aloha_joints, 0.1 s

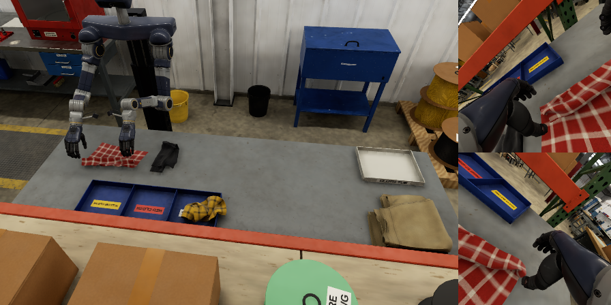R joints 19 42 -44 79 11 -68 24, 642 -130 91, 15 1 -99, 99 5 15, 70, tips 15 4 124, 21 89 126, 4 89 125, -13 89 122, -27 91 108. L joints -3 31 -14 87 -8 -75 20, 605 111 91, 14 1 -99, -99 -5 -14, 70, tips 15 -4 125, 21 -89 125, 4 -89 126, -13 -90 121, -28 -92 108. Torso joints 593. Base. Camera 1684 790 1183, -71 -9 -70, -11 99 -2
[-0.060, 0.545, -0.244, 1.523, -0.137, -1.311, 0.351, 0.73, 0.015, -0.004, 0.125, 0.021, -0.089, 0.125, 0.004, -0.089, 0.126, -0.013, -0.090, 0.121, -0.028, -0.092, 0.108, 0.335, 0.738, -0.761, 1.387, 0.197, -1.189, 0.425, 0.73, 0.015, 0.004, 0.124, 0.021, 0.089, 0.126, 0.004, 0.089, 0.125, -0.013, 0.089, 0.122, -0.027, 0.091, 0.108, 0.593, 0.000, 0.000, 0.000]

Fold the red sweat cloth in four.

[-0.041, 0.528, -0.240, 1.544, -0.104, -1.319, 0.306, 0.64, 0.015, -0.009, 0.125, 0.021, -0.086, 0.125, 0.004, -0.087, 0.125, -0.013, -0.087, 0.121, -0.028, -0.089, 0.109, 0.334, 0.713, -0.777, 1.438, 0.162, -1.242, 0.480, 0.64, 0.015, 0.009, 0.124, 0.021, 0.087, 0.126, 0.004, 0.088, 0.125, -0.013, 0.086, 0.122, -0.027, 0.088, 0.109, 0.593, 0.000, 0.000, 0.000]
